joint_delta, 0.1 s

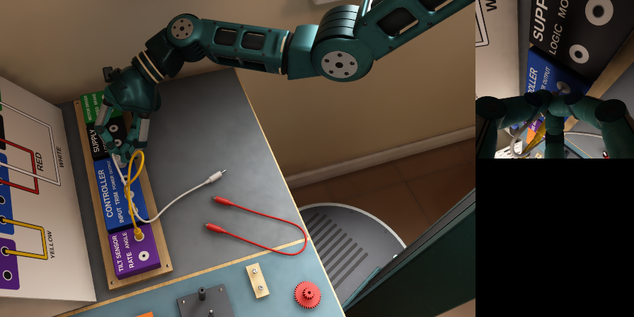R joints -29 22 59 67 -49 134, 422 382 69, -27 56 -79, -61 -73 -31, 0, tips 0 -11 151, 2 1 147, -10 6 151. Torso joints 774. Base. Camera -5 544 757, 35 -39 -85, -68 -73 6

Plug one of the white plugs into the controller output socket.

R500501498500501500510t500496500i511507504m497501500 B500500500
